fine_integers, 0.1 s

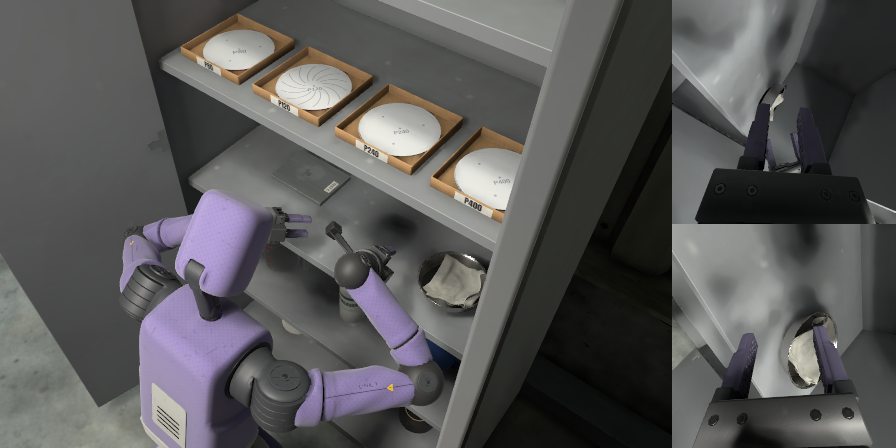R 440 -110 107, 71 12 -69, 70 -18 69, 50. L 428 87 89, 77 -54 -34, 42 2 91, 24. Camera -225 -531 1110, 51 42 -75, 63 -78 0
44046,-11022,10673,19195,16920,9350,5038,42829,8732,8861,15929,11169,4678,2415

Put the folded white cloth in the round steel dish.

done
